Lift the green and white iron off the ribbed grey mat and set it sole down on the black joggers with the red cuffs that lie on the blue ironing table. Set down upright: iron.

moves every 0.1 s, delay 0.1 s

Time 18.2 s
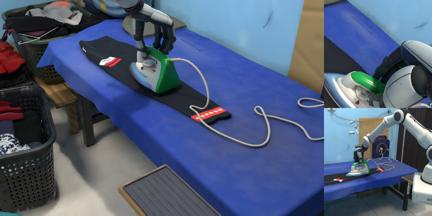C533 R490639554500600502576499565025t521543676i529589679m505589678r483588672l460584655e407518465

R499499499
R500499499
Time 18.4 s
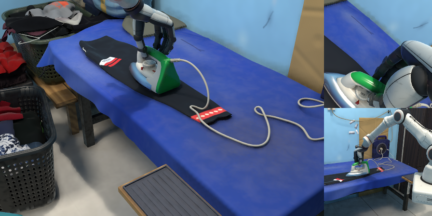C533 R490639554500600502576499565025t521543676i529589679m505589678r483589672l460584655e407518465

hold
R499499499
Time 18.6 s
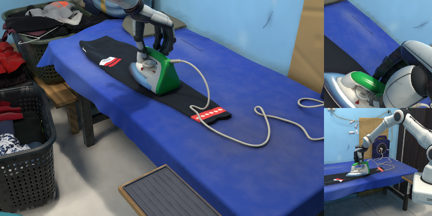C533 R491640553500600502576499565025t521543676i529589678m505589678r483589672l460584655e407518465

hold
R499500499
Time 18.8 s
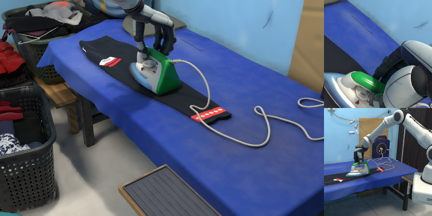C533 R491640553500600502576498565025t521543676i529589678m505589678r483589672l460584655e407518465

R499501500
hold
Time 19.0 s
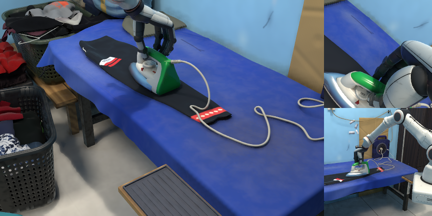C533 R491640553500600502576498565025t521543676i529589678m505589678r483589672l460584655e407518465

R499496499
hold
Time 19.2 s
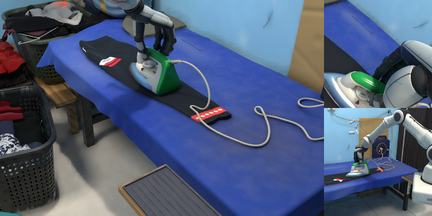C533 R491640554500600502576498565025t521543676i529588678m505589678r483589672l460584655e407519465

hold
hold
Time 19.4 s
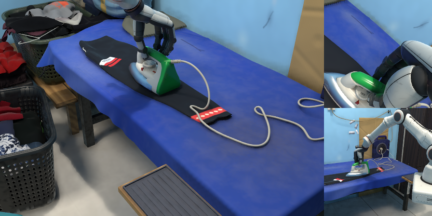C533 R491640553500600502576499565025t521542676i529588678m505589678r483589672l460584655e407518465

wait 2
R499500500t499518495i500488497m501494498r500499500
R498500500499500500500t500503500i500498500m500499500r500499500
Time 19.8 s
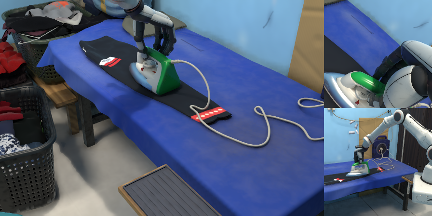C533 R491640553500600502576498565025t521542676i529588678m505589678r483589672l460584655e407518465

R498499499t500499500i500501500m500501500r500501500l500501500
Rt500499500i500502500m500502500r500502500l500502500
